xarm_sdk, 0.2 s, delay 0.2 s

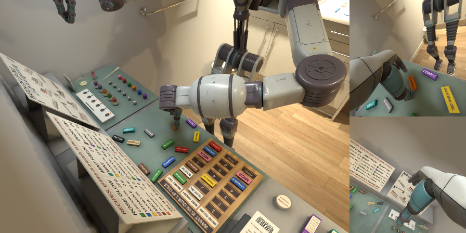R 697 -122 547, 0 0 -100, 100 0 0, 119, tips 21 -13 152, 30 130 154, 6 130 155. L 536 73 68, -1 1 -100, 61 79 1, 44, tips 21 -13 153, 21 -102 154, 9 -54 93. Camera 1001 579 782, -47 -52 -71, -71 70 -4
right.set_servo_cartesian([696.7, -122.1, 546.8, -179.9, -0.1, 90.0])
right.set_gripper_position(850)
right.move_thumb(21.3, -13.5, 151.9)
right.move_index(30.0, 129.6, 153.6)
right.move_middle(5.7, 130.3, 154.5)
left.set_servo_cartesian([535.7, 72.9, 67.5, 179.7, -0.6, 142.1])
left.set_gripper_position(317)
left.move_thumb(21.2, -13.5, 153.0)
left.move_index(21.4, -102.1, 154.2)
left.move_middle(8.7, -54.4, 92.7)

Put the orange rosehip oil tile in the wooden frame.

right.set_servo_cartesian([696.5, -120.9, 546.7, -179.9, -0.1, 90.0])
right.move_thumb(21.3, -13.4, 152.0)
left.set_servo_cartesian([534.9, 68.4, 53.5, 180.2, -0.1, 141.6])
left.set_gripper_position(320)
left.move_thumb(21.1, -13.2, 153.0)
left.move_index(21.4, -102.3, 154.2)
left.move_middle(8.7, -54.5, 92.8)
